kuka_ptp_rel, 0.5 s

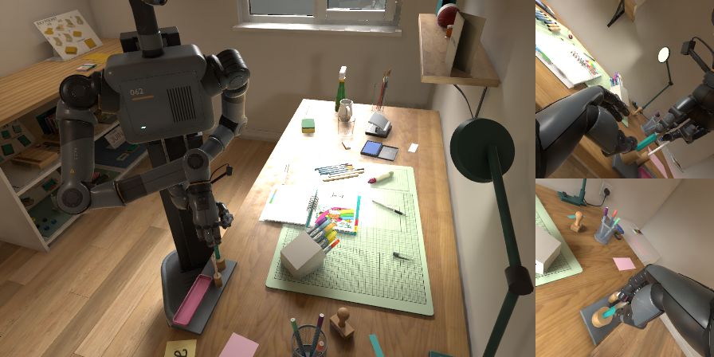R joints 34 22 -75 117 0 -103 91, 416 53 137, 1 0 -100, 99 -12 1, 14, tips 17 31 124, 25 62 125, 6 62 125, -13 40 66. L joints -33 9 -59 105 68 82 11, 313 69 90, 100 -10 0, -10 -100 -1, 40, tips 17 -19 123, 26 -75 125, 6 -75 124, -13 -40 67. Torso joints 688. Base. Camera 1155 15 863, -78 22 -59, 30 95 -5

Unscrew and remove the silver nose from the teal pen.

R: GRIP(0.0)
R: SET_thumb({thumb_x 0.4, thumb_y 10.1, thumb_z -3.1})
R: SET_index({index_x -1.1, index_y -6.3, index_z -1.5})
R: SET_middle({middle_x 0.0, middle_y -5.4, middle_z -2.0})
R: SET_ring({ring_x 0.0, ring_y 0.0, ring_z -1.1})
L: GRIP(39.4)
